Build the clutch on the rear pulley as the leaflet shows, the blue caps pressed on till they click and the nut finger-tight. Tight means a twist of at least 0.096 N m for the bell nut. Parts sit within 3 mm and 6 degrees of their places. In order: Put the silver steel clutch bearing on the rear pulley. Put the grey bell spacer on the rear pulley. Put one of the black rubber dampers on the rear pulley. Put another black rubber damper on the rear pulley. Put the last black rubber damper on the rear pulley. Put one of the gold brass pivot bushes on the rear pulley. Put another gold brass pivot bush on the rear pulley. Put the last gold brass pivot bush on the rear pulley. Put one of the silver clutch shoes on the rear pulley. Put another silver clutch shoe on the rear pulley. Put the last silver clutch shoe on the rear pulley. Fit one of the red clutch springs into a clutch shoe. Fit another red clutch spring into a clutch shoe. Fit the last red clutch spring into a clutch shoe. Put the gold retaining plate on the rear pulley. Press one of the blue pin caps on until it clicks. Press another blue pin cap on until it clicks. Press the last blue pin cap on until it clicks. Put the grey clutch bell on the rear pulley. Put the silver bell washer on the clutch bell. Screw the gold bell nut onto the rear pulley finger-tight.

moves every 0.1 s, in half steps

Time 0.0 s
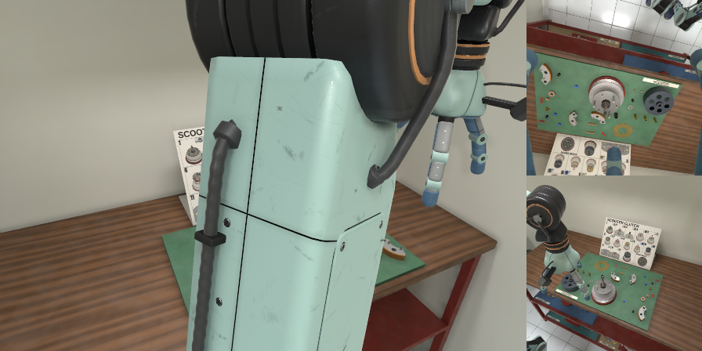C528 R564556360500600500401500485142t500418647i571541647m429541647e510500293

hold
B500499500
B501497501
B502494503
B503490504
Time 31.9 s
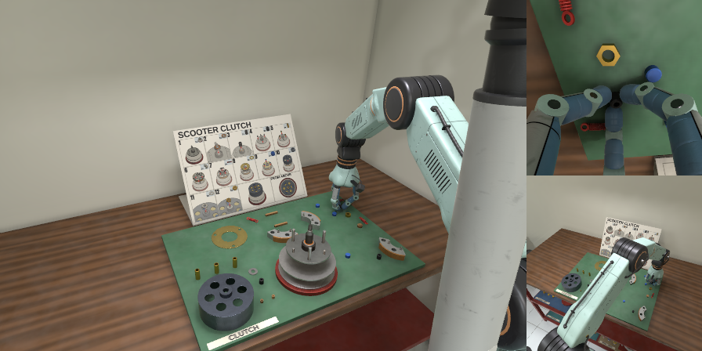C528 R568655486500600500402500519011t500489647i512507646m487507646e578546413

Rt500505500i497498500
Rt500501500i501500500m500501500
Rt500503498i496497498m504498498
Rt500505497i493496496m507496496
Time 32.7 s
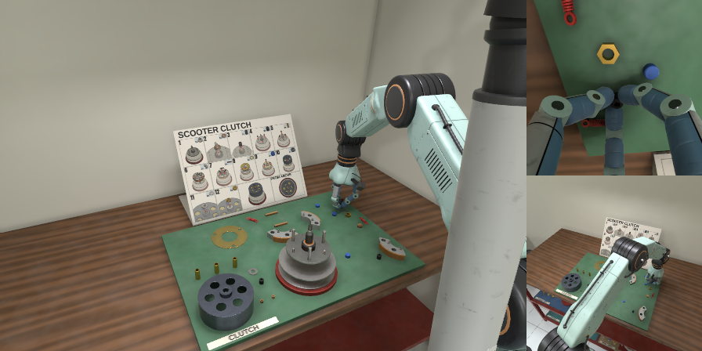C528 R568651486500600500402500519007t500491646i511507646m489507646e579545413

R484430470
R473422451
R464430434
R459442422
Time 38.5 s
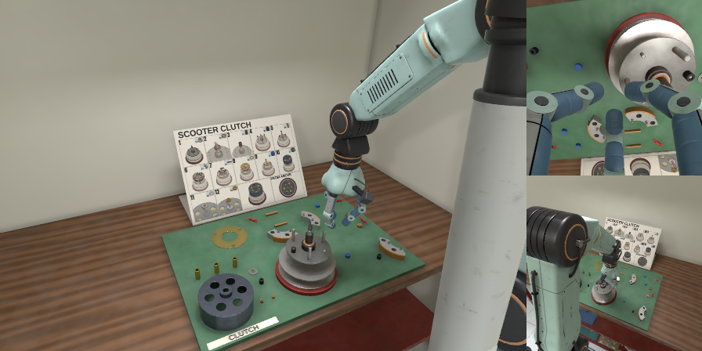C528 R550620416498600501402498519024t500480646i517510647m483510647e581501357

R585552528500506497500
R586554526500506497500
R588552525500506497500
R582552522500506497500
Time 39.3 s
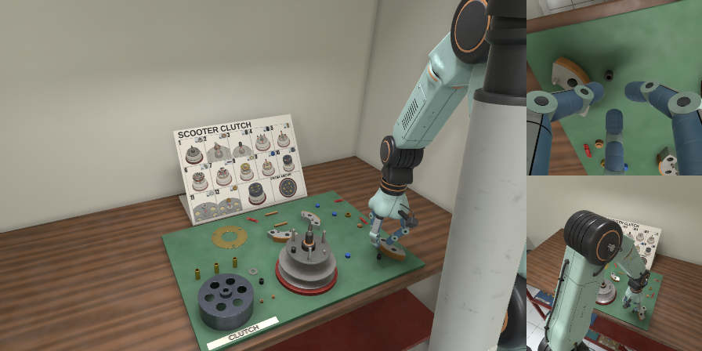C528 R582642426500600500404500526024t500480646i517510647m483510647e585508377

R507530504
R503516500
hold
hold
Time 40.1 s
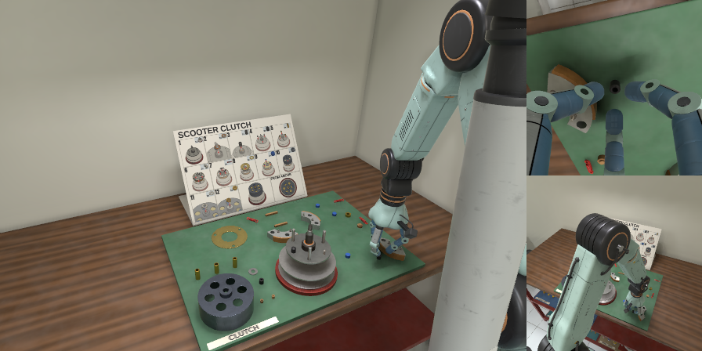C528 R583650427500600500404500526024t500480646i517510647m483510647e584512383

R500532500
R500520497
R501510499
hold
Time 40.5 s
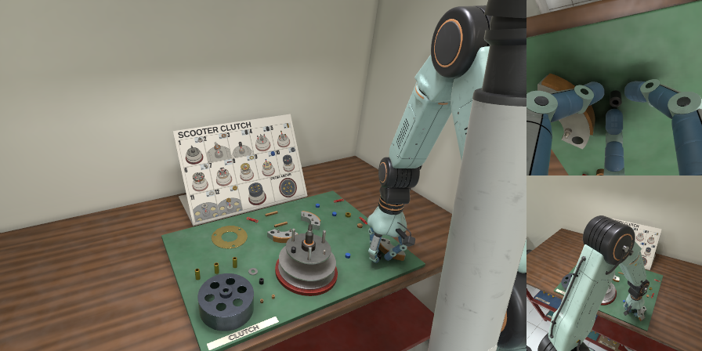C528 R583655426500600500404500526024t500480646i517510647m483510647e584515387

hold
Rt500504500i496498500m504497500
hold
Rt500504500i496498500m505497500
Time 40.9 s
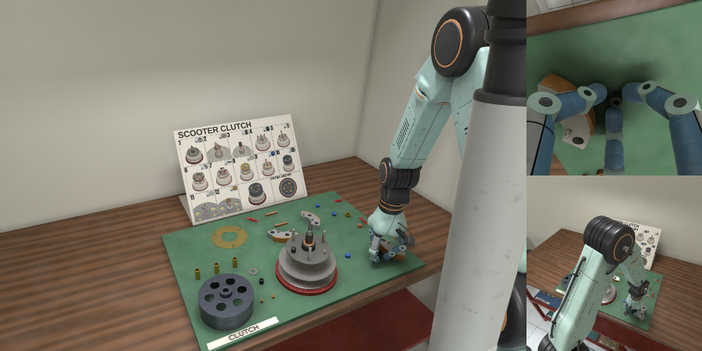C528 R584655427500600500404500526017t500484646i515509647m486508647e584515387

Rt500504500i496497500m505497500
Rt500504500i496497500m505497500
Rt500504500i496497500m505497499
Rt500504500i495497500m506497499
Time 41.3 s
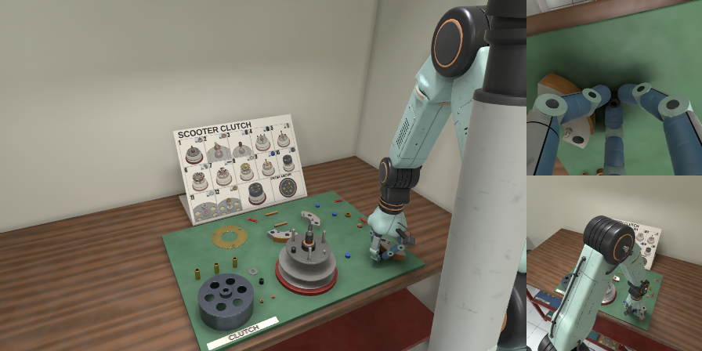C528 R584655427500600500404500526009t500487647i511506647m489506647e584515387

Rt500501499i498499498m504498498
Rt500504498i494497496m507496496
Rt500505497i492496495m508495495
Ri493496496
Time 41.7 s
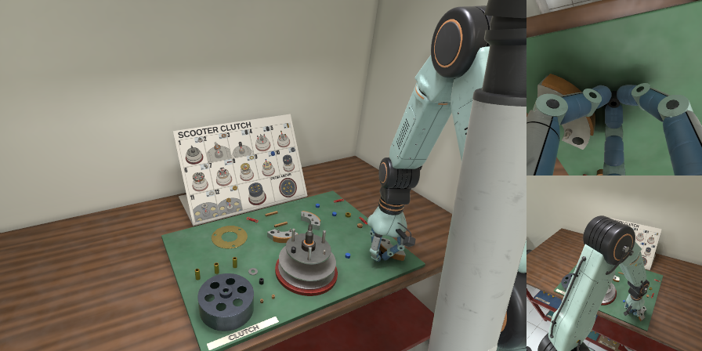C528 R584655426500600500404500526007t500488646i510506646m490505647e584515387

Rm507496496
hold
hold
R496476499
R487448496
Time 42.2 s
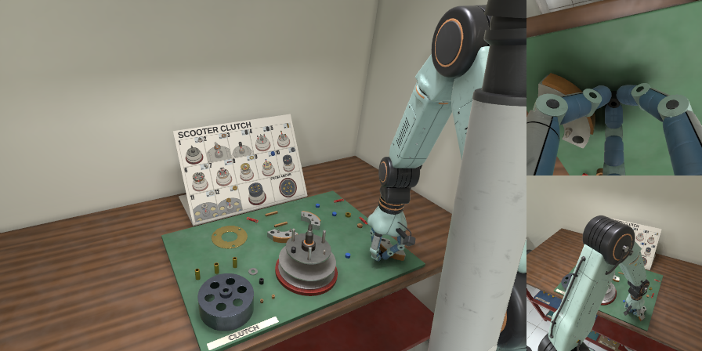C528 R583653427500600500404500526007t500488646i510506646m490505647e584514385

R466426483
R443418472499498501500
R426426464499494501500
R418440458499492499500
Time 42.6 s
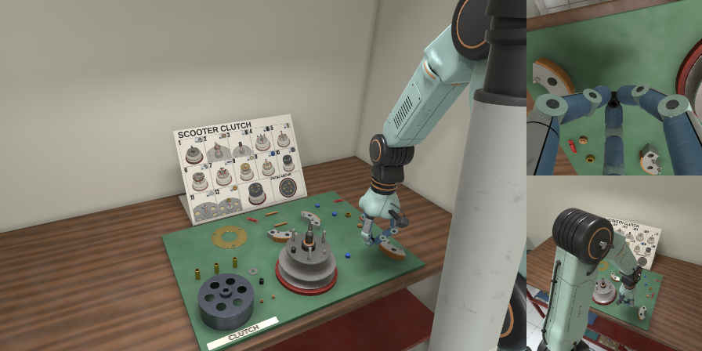C528 R572636421500600501403500524007t500488646i510506646m490505647e582505369

R409446458499490499500
R405452459499488501500
R409464461497490503500
R416476465499492501500
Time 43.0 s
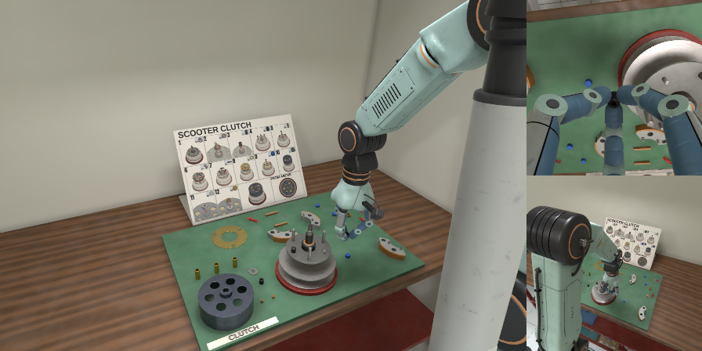C528 R552626412501600501401501517007t500488646i510505646m490505647e580501358

R435494472499494501500
R450512479
R473524490
R489526497
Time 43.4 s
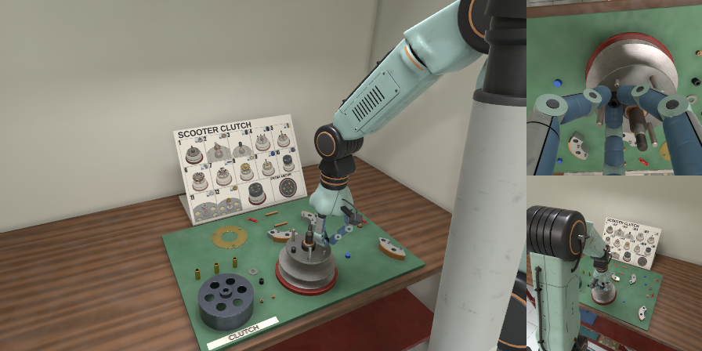C528 R542627407501600500401501514007t500488646i510505646m490505647e577502359

R499518499
hold
R500500500
hold
hold
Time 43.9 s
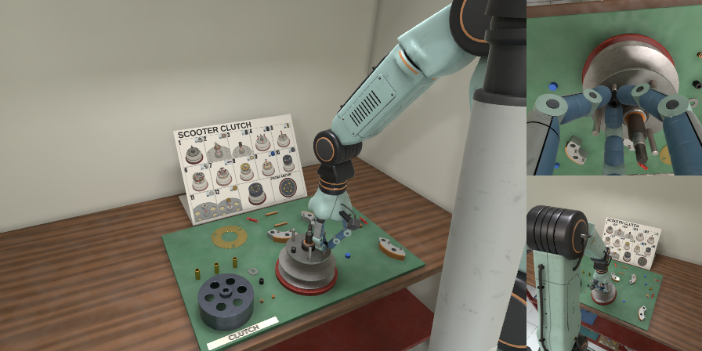C528 R541630407500600500401500514007t500488646i510505646m490505647e576503360

R500504500i494495497m506497497
R500508497
R501510499
R500512500
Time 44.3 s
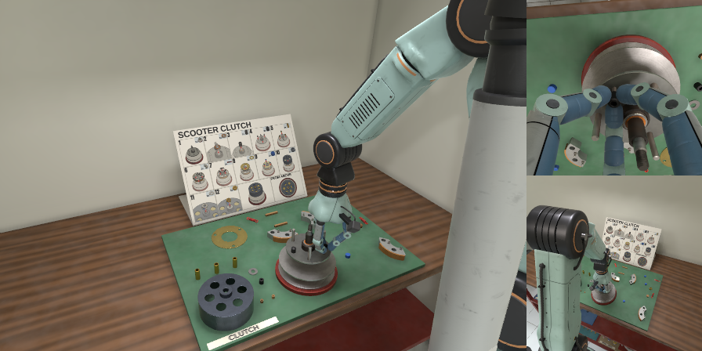C528 R541631407500600500401500514007t500488646i511505647m490506647e575503361

R499514501
R499514501
R500514500
R500508500t500504498i495497497m504497498
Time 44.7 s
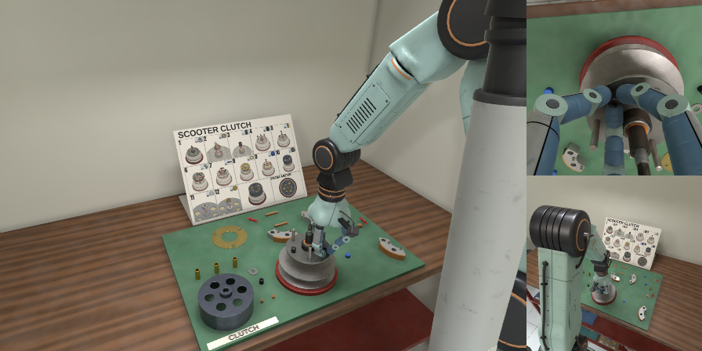C528 R541634407500600500401500514007t500488646i511505647m490506647e573504363

R500504500t500501499i498499499m502499499
Rt500499500i501501500m499501500
Rt500497500i503502500m497502500
Rt500495500i504502500m496503500
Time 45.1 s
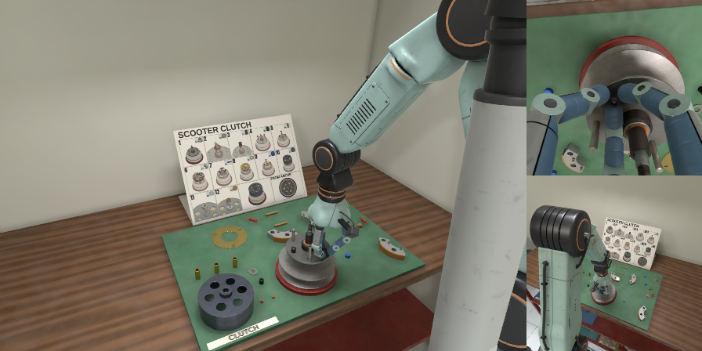C528 R541635407500600500401500514012t500486646i513506647m488507647e573504364

Rt500496500m496502500
Rt500498500
hold
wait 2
R501472501
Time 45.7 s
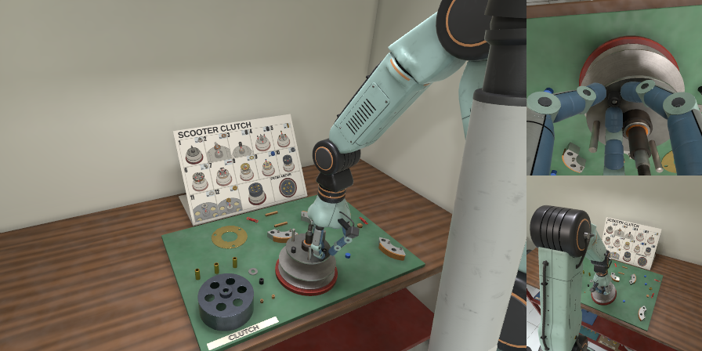C528 R541635407500600500401500514018t500482646i515507647m485508647e573504364

R503442503
R499416501i501501500m499501500
R487406499500502500500t500498500i502502500m497502500
R462428493500514500500
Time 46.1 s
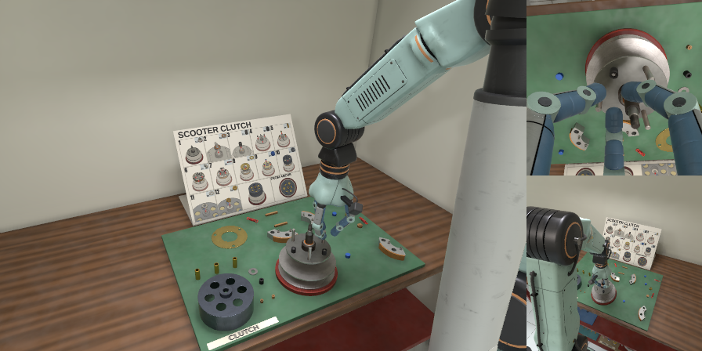C528 R540618407500600500401500515019t500482646i516508647m484509647e580500353

R433466490500532500500i501502500m498501500
R411506493499556499500t500499500
R404540495497576500500
R407562495499588501500
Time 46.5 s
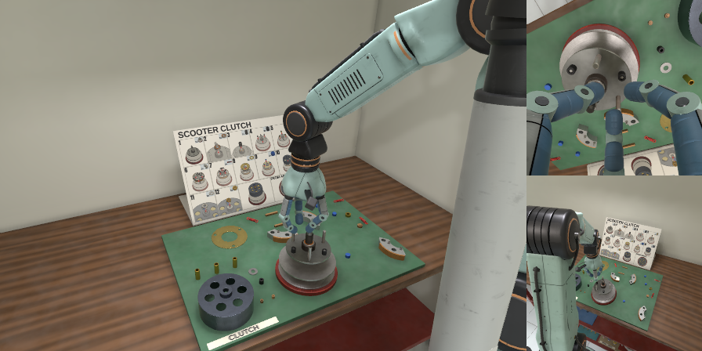C528 R522617406501600500415501552023t500480646i517510647m482510647e573503358

R414572493501586501500
R428580490501560501500
R446582492500532503500
R463580495500514503500
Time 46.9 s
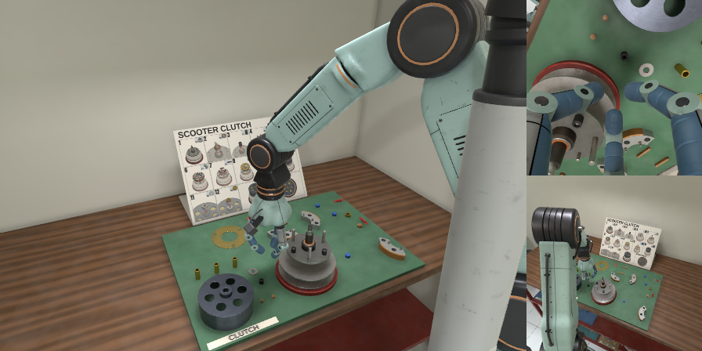C528 R506634404501600500447501585023t500480646i517510647m482510647e557511367

R475574497
R486554500
R496534499
R500516497
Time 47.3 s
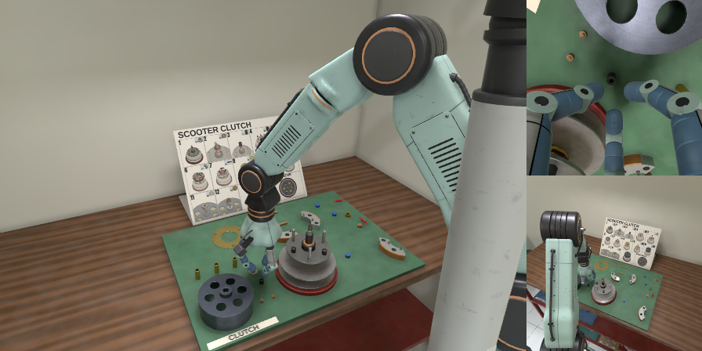C528 R503646404501600500449500586023t500480646i517510647m482510647e549517372

hold
hold
hold
R501516499
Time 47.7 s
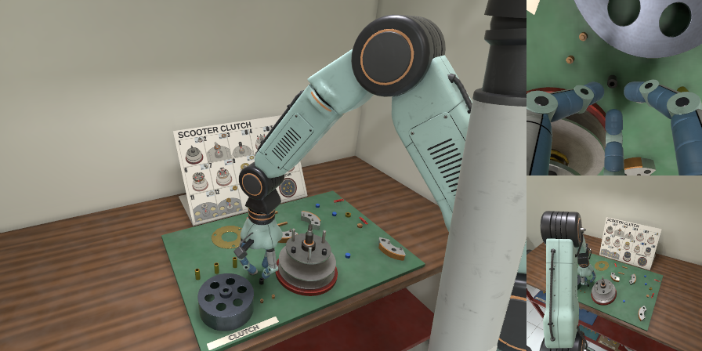C528 R503647404500600500448500586023t500480646i517510647m482510647e549518372

R503532494
R503536494
R500532497
R500522500
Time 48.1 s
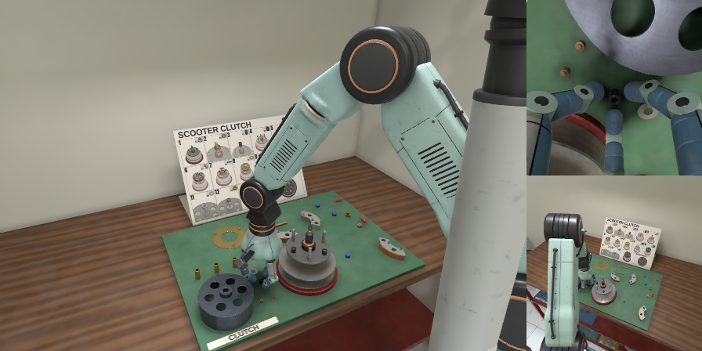C528 R503654403500600500448500586023t500480646i517510647m482510647e546521374

R500510500
hold
hold
Rt500504500i495497500m505498500
hold
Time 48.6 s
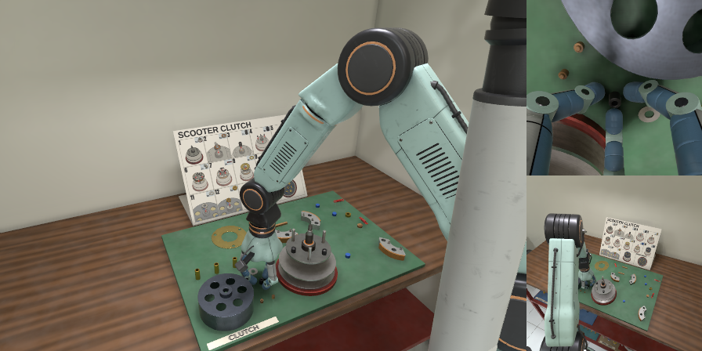C528 R503655403500600500448500586020t500482646i515509647m484509647e545522375

Rt500504500m505497500
Rt500504501i495497500m505497500
Rt500504500i495497500m505497500
Rt500505500i495497500m505497500
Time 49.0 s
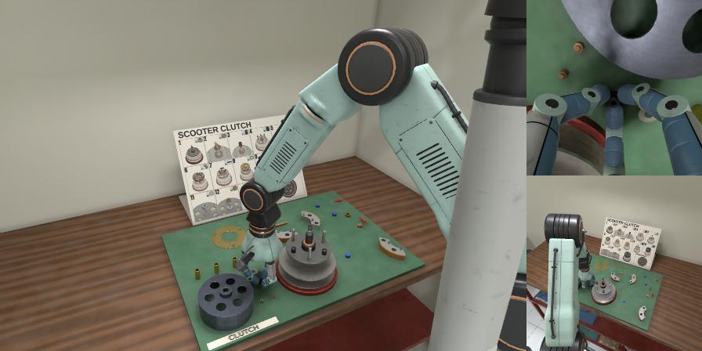C528 R503655403500600500448500586009t500487647i511506648m489507648e545522375

Rt500506499i499500499m501499499
Rt500503499i495497497m505497497
R500502500t500505496i491495494m509495494
Rt500504497
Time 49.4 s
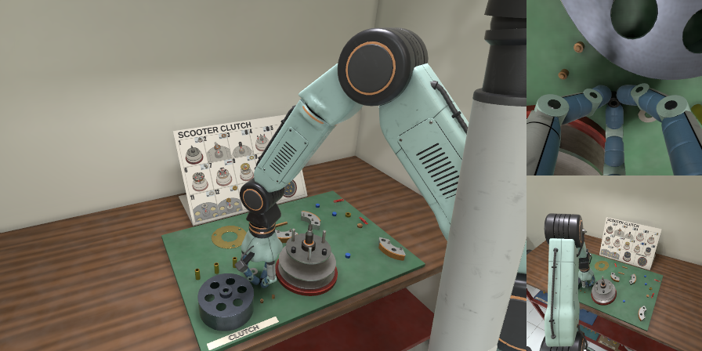C528 R503655403500600500448500586007t500488646i510505647m490506647e545522375

Rt500505497
Ri492497496m507496496
hold
hold
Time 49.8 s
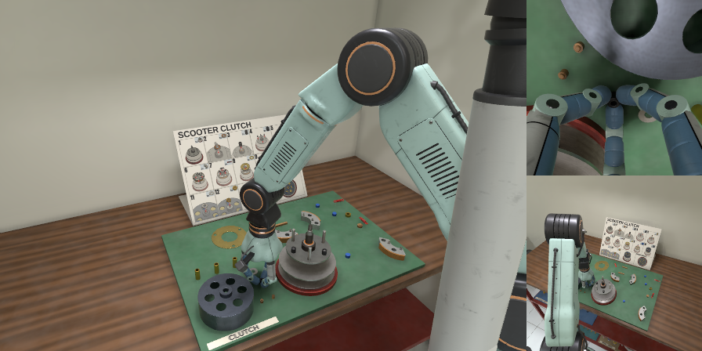C528 R503655403500600500448500586007t500488646i510505647m490506646e545522375

R503480500
R504454501
R507426501
R513406504
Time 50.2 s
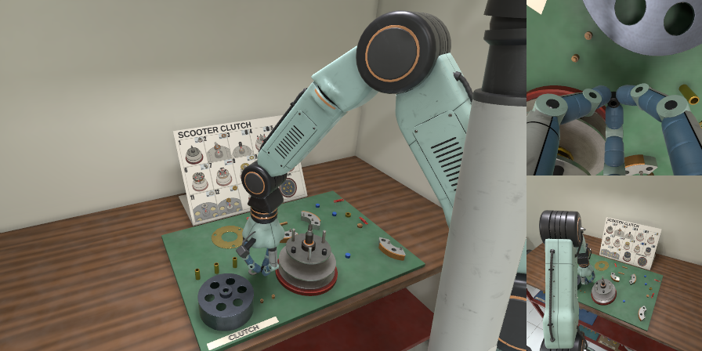C528 R504643403500600500448500586007t500488646i510505647m490506646e551516371

R526402514
R538406527
R551418537499502499500
R560430542
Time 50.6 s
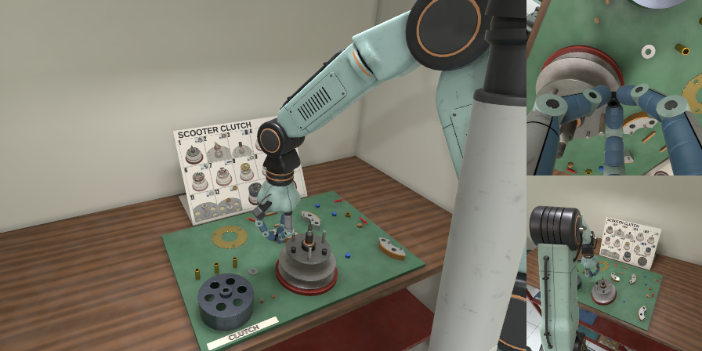C528 R514623409500600500449500586007t500488646i510505647m490506646e564507365

R567444546500502500500
R570458549
R561482546500502497500
R548504539
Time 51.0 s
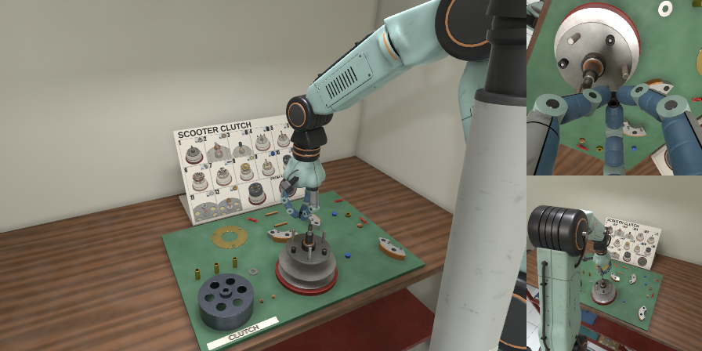C528 R528616419500600500450500587007t500488646i510505647m490506646e572504363

R537522531
R527532521
R516540513
R507544507
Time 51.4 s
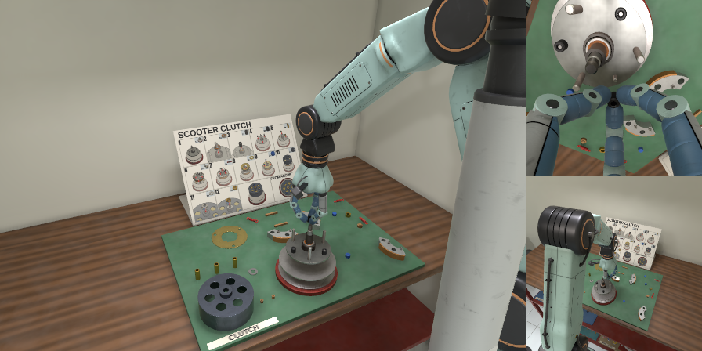C528 R533624424500600500450501587007t500488646i510505647m490506646e571506367

R503540503
R501530501
R500516500
hold
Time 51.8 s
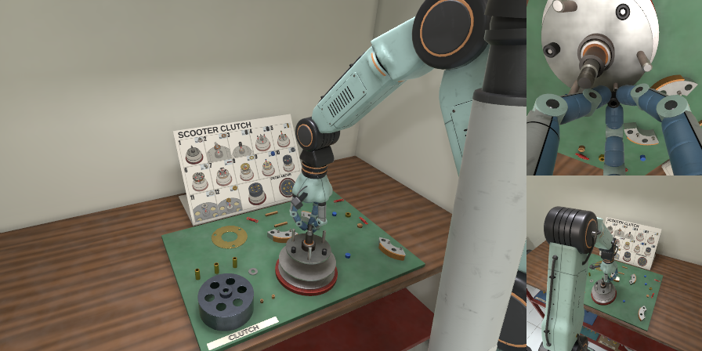C528 R533629424501600500450501587007t500488646i510505647m490506646e569508371

R500500500501500501500
hold
hold
R500504500
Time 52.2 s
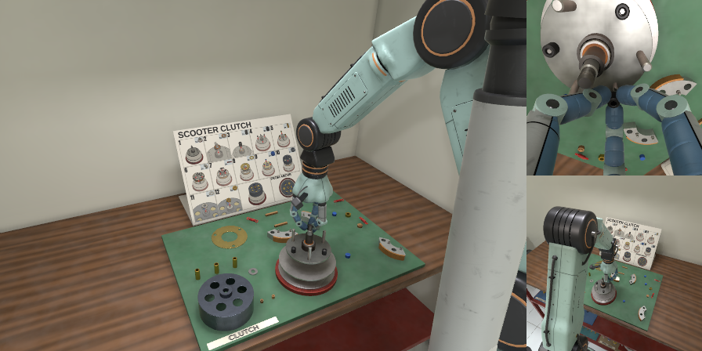C528 R533629424500600500450500587007t500488646i510505647m490506646e570508370

R497510500
R497512500
R497512500
R500514500
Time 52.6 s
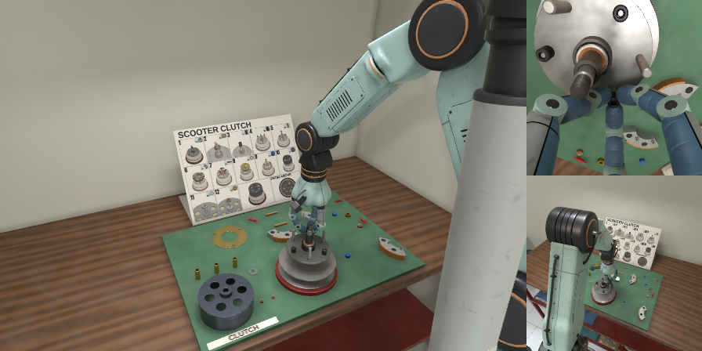C528 R533632424500600500450500587007t500488646i510505647m490506646e569509372

R500518500
R501516501
R501510501t500504498i493498497m505497497
Rt500501499i498499499m502499499
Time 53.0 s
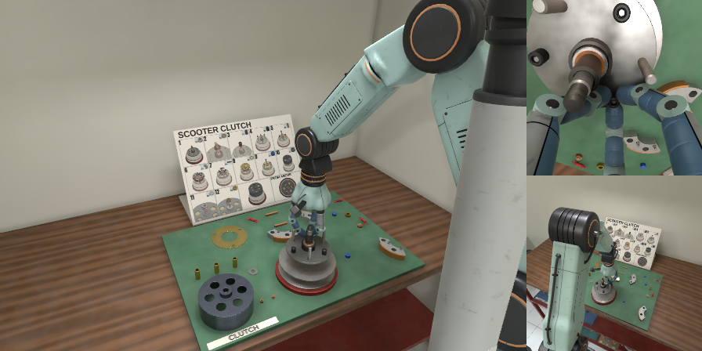C528 R533635424500600500450500587007t500488646i510505647m490506646e568510373

Rt500499500i501501500m499501500
Rt500497500i503502500m497502500
Rt500495500i504502500m496502500
Ri503502500
Rt500498500i503502500
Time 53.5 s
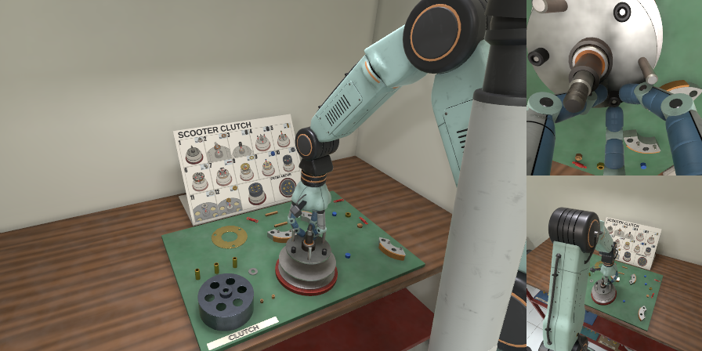C528 R533635424500600500450500587016t500483646i513507646m486508646e568510373

hold
hold
hold
R499474499
R499446499
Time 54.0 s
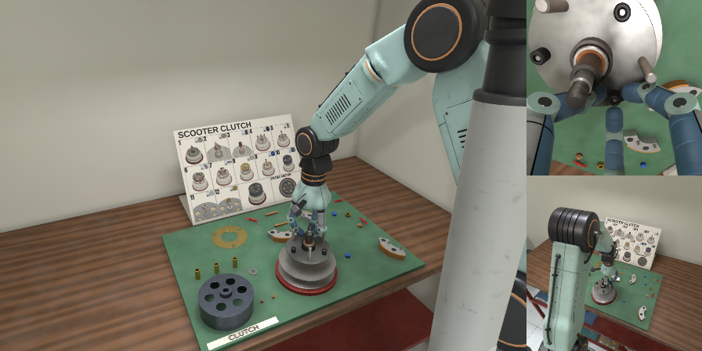C528 R533632424500600500450500587018t500483646i515508646m486508647e568509372

R497422497m499501500
R489414497t500498500i502502500m497502500
R459440496500504500500
R426480492499508499500t500498500m498501500
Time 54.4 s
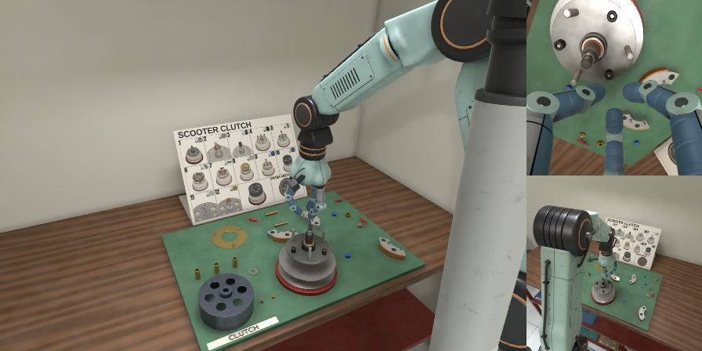C528 R531617424500600501451499587020t500482646i516509646m484509647e572505365

R404514489499512499500
R395536489500514500500
R395544486499516501500
R400544482499516501500
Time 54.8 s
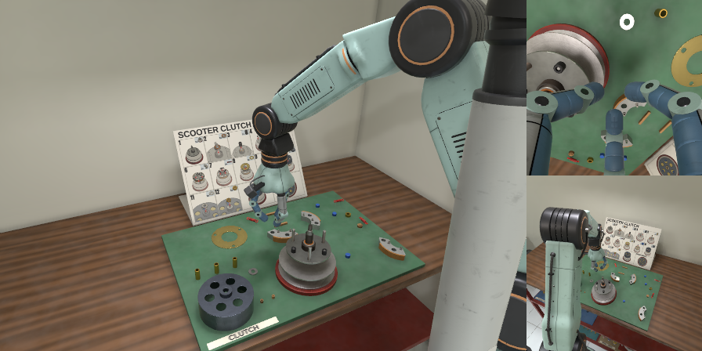C528 R510621421501600500459500591023t500480646i517510646m483510647e559512371

R402552482500512503500
R411558485500510503500
R432564489
R459564493
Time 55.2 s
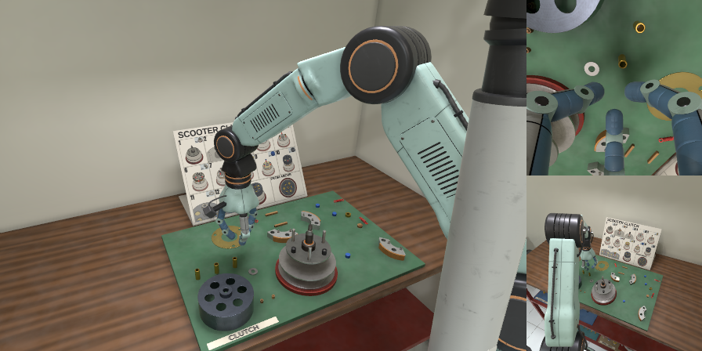C528 R488635417501600499468501595023t500480646i517510646m483510647e545522375

R480552497
R492534500
R497516500501500501500
hold
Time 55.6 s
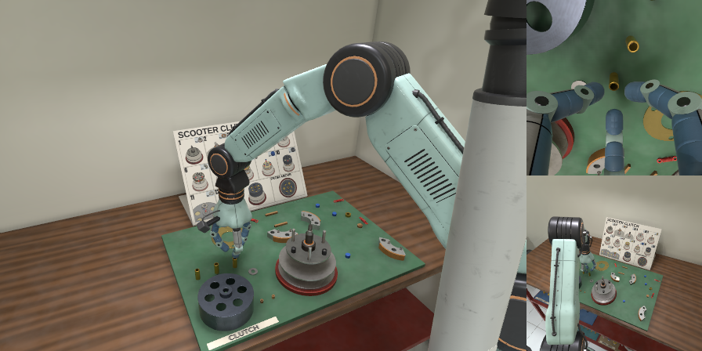C528 R485643417500600500468500595023t500480646i517510646m483510647e541527377

hold
hold
R503520503
R504538504
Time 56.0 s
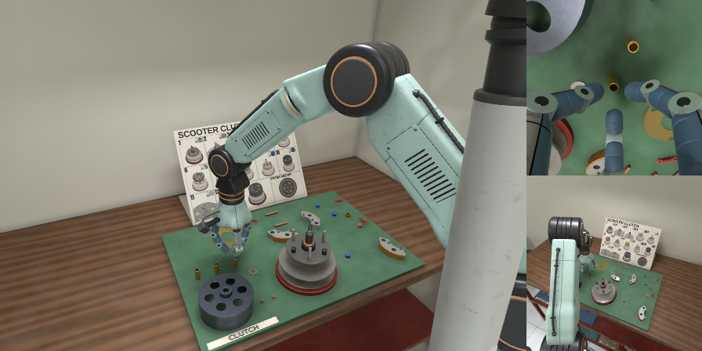C528 R485643417500600500468500595023t500480646i517510646m483510647e541527378

R504542504
R503536503
R503524500
R503510500
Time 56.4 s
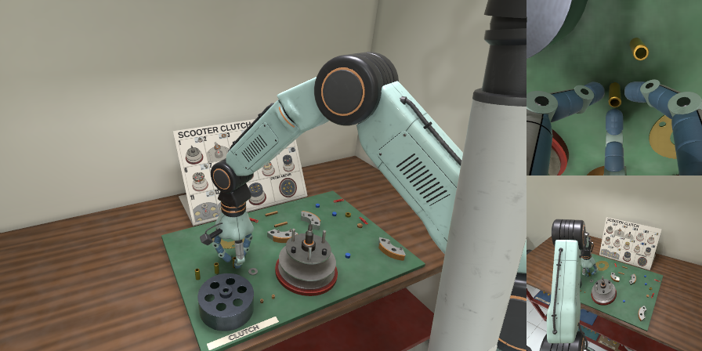C528 R486652418500600500468500595023t500480646i517510646m483510647e539531380

R500504500
hold
R500500500
Rt500504500i496497500m504497500
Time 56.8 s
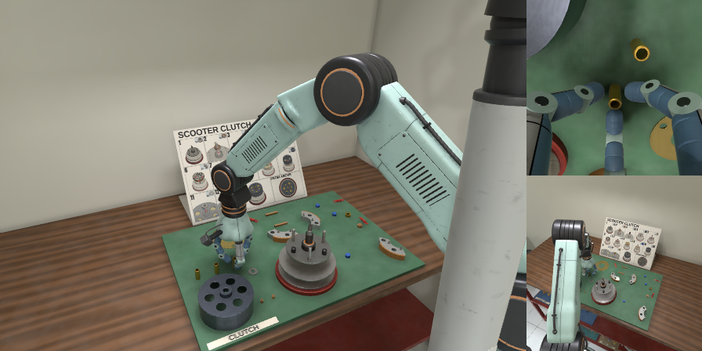C528 R486652418500600500468500595023t500481646i517510646m483510647e538531380

hold
Rt500504500m504497500
Rt500504500i496498500m505497500
Rt500504500i496498500m505498500
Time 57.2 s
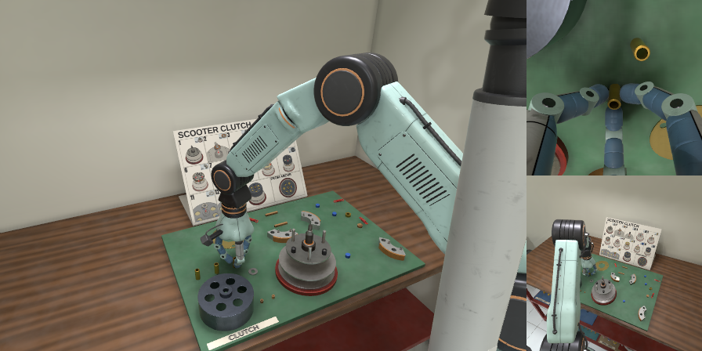C528 R486652418500600500468500595012t500486646i513507647m488507647e539531380

Rt500504500i496498500m505498500
Rt500499500i500499500m505497500
Rt500501500i498498499m502499499
Rt500504498i493496496m505497496
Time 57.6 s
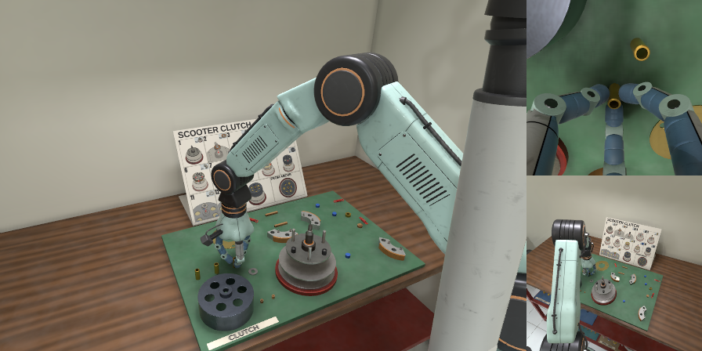C528 R486652418500600500468500595009t500486647i512507647m491505647e539531380

Rm504498497
Ri494497497
R500498500
R500492500
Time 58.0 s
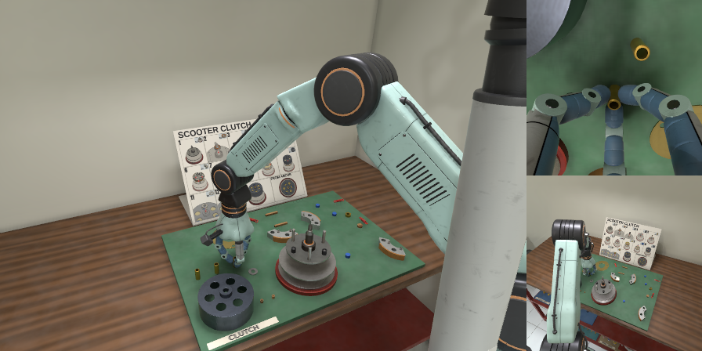C528 R486652418500600500468500595008t500487646i511507647m491505646e539531380

R499482501
R497464500
R499446501
R514424503
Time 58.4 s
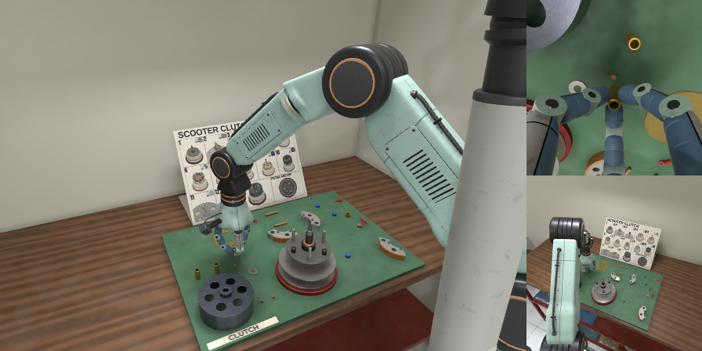C528 R486642418500600500468500595008t500487646i511507647m491505646e541527378

R534410500
R561414498500502500500
R581424498499506499500t500505498i494495497m505497498
R589436498499510499500t500506497m505497497
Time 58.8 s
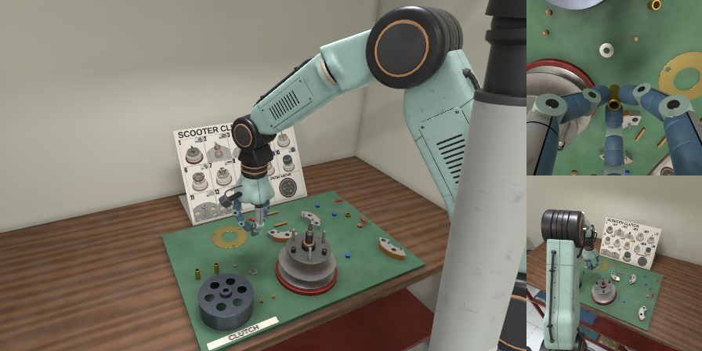C528 R500624418499600500471500596008t500487646i511506647m491505647e554515372

R595442501499512499500i493495496
R599454502499514499500m506497496
R602464502500516497500m506497497
R605470502500514497500
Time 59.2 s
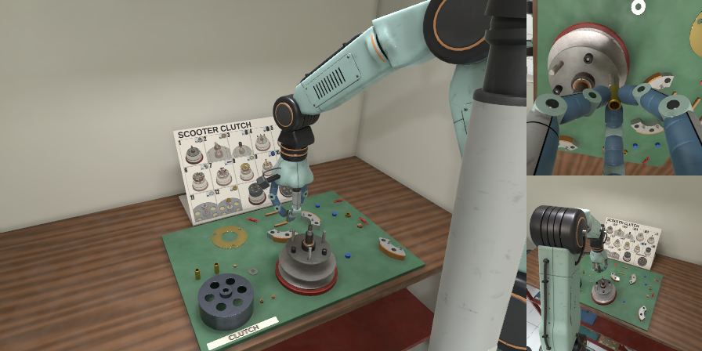C528 R522615418499600500481500598007t500488646i511506647m491505646e569505364

R600478501499512499500
R582492502499510499500
R562506503
R547522501
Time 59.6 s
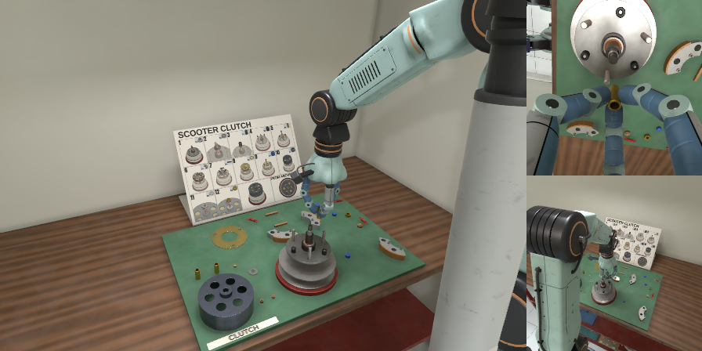C528 R539614418499600500486500599007t500488646i511506647m491505646e578502358

R535532498t500504498i494495497m505498498
R520532500i495496497m504498498
R506528500
R500518500
